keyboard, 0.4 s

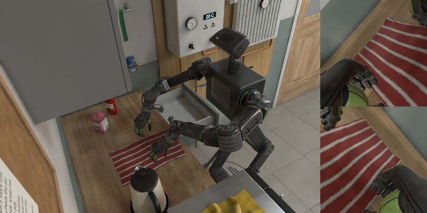R -176 1026 1048, 10 99 8, -72 13 -68, 38, tips 14 20 125, 21 73 126, 4 74 125, -13 74 122, -27 76 110. L -94 1028 865, 1 100 0, 98 -1 18, 38, tips 15 -21 124, 21 -73 126, 4 -73 125, -13 -74 122, -27 -76 109. Base. Camera 2002, -6 62 78, 100 9 0

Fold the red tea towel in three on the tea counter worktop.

R> a43 f7 s25 k2 j2 z5 thumb 0 -1 0 index 0 2 0 middle 0 2 0 ring 0 2 0 little 0 3 0 L> a46 f7 s23 z6 thumb 0 2 0 index 0 -2 0 middle 0 -2 0 ring 0 -2 0 little 0 -2 0
